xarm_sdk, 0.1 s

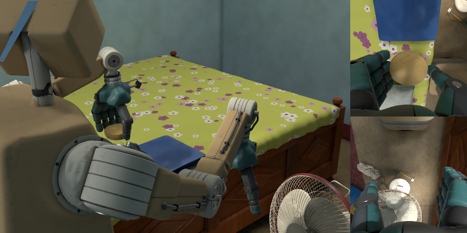R 605 25 126, -12 0 -99, 1 100 0, 156, tips 0 -96 181, 43 93 184, 14 93 184, -14 93 184, -43 93 184. L 502 519 210, 1 2 -100, 0 -100 -2, 90, tips 0 60 180, 43 -56 183, 14 -56 183, -14 -56 183, -43 -56 183. Camera -193 -744 854, 56 73 -39, 79 -62 -3
right.set_servo_cartesian([605.1, 25.4, 125.8, 179.8, -6.7, 179.7])
right.set_gripper_position(850)
right.move_thumb(0.0, -95.8, 180.6)
right.move_index(42.7, 92.9, 183.7)
right.move_middle(14.2, 92.9, 183.7)
right.move_ring(-14.2, 92.9, 183.7)
right.move_little(-42.7, 92.9, 183.7)
left.set_servo_cartesian([501.7, 519.2, 210.2, -178.6, -0.6, 0.0])
left.set_gripper_position(491)
left.move_thumb(0.0, 60.4, 180.1)
left.move_index(42.7, -55.8, 183.4)
left.move_middle(14.2, -55.9, 183.4)
left.move_ring(-14.2, -55.8, 183.4)
left.move_little(-42.7, -55.7, 183.4)

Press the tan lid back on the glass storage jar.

right.set_servo_cartesian([605.1, 25.4, 125.8, 179.8, -6.6, 179.7])
left.set_servo_cartesian([467.0, 499.3, 209.1, -179.6, 0.0, 0.0])
left.set_gripper_position(409)
left.move_thumb(0.0, 37.1, 179.0)
left.move_index(42.7, -44.4, 182.5)
left.move_middle(14.2, -45.0, 183.4)
left.move_ring(-14.2, -44.9, 182.4)
left.move_little(-42.7, -44.3, 182.5)
